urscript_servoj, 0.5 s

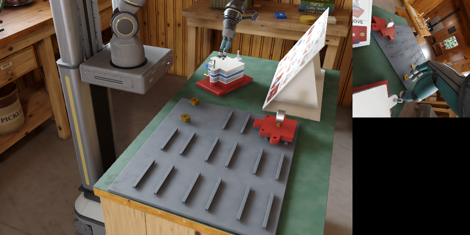R joints -29 22 -10 97 -29 82 108, 435 37 161, -21 -1 -98, 10 -99 -1, 38, tips 12 14 105, 18 65 106, 4 65 106. Torso joints 579. Base. Camera 728 -1112 657, -32 77 -55, 92 38 -1
servoj([-0.4998, 0.3862, -0.1799, 1.6986, -0.5146, 1.4321, 1.8871])
rq_move(133)
set_thumb([0.012, 0.014, 0.105])
set_index([0.018, 0.065, 0.106])
set_middle([0.004, 0.065, 0.106])
set_torso([0.579])
set_base([0.000, 0.000, 0.0000])

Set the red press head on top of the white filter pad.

servoj([-0.3729, 0.2509, -0.2256, 1.8669, -0.6749, 1.0135, 1.5788])
rq_move(134)
set_index([0.018, 0.064, 0.106])
set_base([0.000, 0.000, 0.0001])
